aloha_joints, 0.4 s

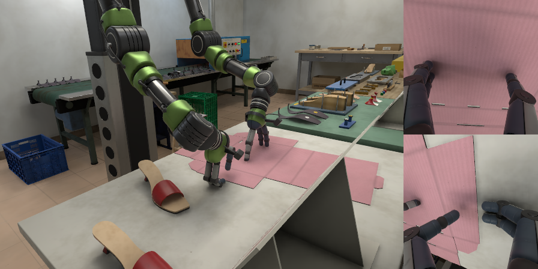R joints 13 24 38 57 -87 58, 534 -184 809, -1 34 -94, 2 -94 -34, 36, tips 0 -27 129, 12 26 131, -12 26 131. L joints -14 18 56 42 -67 90, 535 35 816, 0 0 -100, 2 -100 0, 126, tips 0 75 145, 12 -75 146, -12 -75 146. Torso joints 779. Base. Camera 924 -817 1213, -56 76 -34, 81 58 -4
[-0.250, 0.307, 0.969, 0.737, -1.172, 1.579, 1.00, 0.000, 0.075, 0.145, 0.012, -0.075, 0.146, -0.012, -0.075, 0.146, 0.227, 0.413, 0.658, 0.999, -1.512, 1.020, 0.28, 0.000, -0.027, 0.129, 0.012, 0.026, 0.131, -0.012, 0.026, 0.131, 0.779, 0.000, 0.000, 0.000]

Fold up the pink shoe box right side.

[-0.249, 0.315, 0.944, 0.743, -1.162, 1.566, 1.00, 0.000, 0.075, 0.145, 0.012, -0.073, 0.147, -0.012, -0.073, 0.147, 0.222, 0.424, 0.628, 1.003, -1.500, 1.008, 0.29, 0.000, -0.027, 0.129, 0.012, 0.026, 0.130, -0.012, 0.026, 0.130, 0.779, 0.000, 0.000, 0.000]
